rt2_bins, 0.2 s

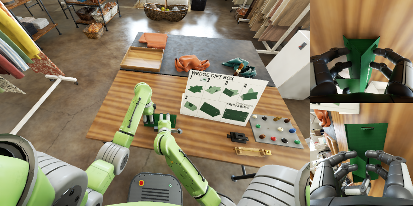R 450 -23 74, 78 1 -63, -63 0 -78, 16, tips 18 -16 131, 18 16 130, -18 17 131, -18 -16 131. L 486 61 40, 1 -12 -99, 100 1 0, 48, tips 18 32 131, 18 -32 131, -18 -30 130, -18 29 130. Base. Camera 102 5 742, 58 4 -82, 7 -100 0

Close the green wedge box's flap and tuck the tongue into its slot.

0 130 128 129 127 144 128 223 128 128 128 128 128 128 128 128 128 128 128 127 128 128 128 128 128 128 187 128 128 128 128 128 128 128 128 128 128 128 128 128 128 128
